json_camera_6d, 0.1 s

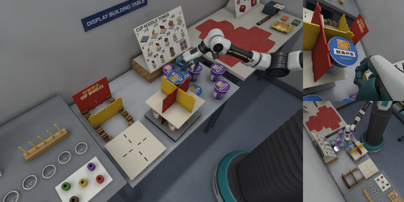R 200 -175 1023, -4 59 81, -100 3 -7, 61, tips 13 4 124, 20 35 72, 4 125 121, -10 41 66, -21 39 60. Base. Camera 975, 0 -60 -80
{"arm": {"position": [0.200, -0.175, 1.023], "rotation": [0.063, 0.810, -0.583, -0.997, 0.029, -0.068], "gripper": 0.061, "thumb": [0.013, 0.004, 0.124], "index": [0.020, 0.035, 0.072], "middle": [0.004, 0.125, 0.121], "ring": [-0.010, 0.041, 0.066], "little": [-0.021, 0.039, 0.060]}, "base": [0.000, 0.000, 0.000]}

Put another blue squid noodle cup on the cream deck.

{"arm": {"position": [0.233, -0.152, 1.055], "rotation": [0.109, 0.805, -0.583, -0.994, 0.071, -0.088], "gripper": 0.061, "thumb": [0.012, 0.004, 0.124], "index": [0.019, 0.035, 0.072], "middle": [0.004, 0.125, 0.121], "ring": [-0.010, 0.041, 0.066], "little": [-0.021, 0.039, 0.059]}, "base": [0.000, 0.000, 0.000]}
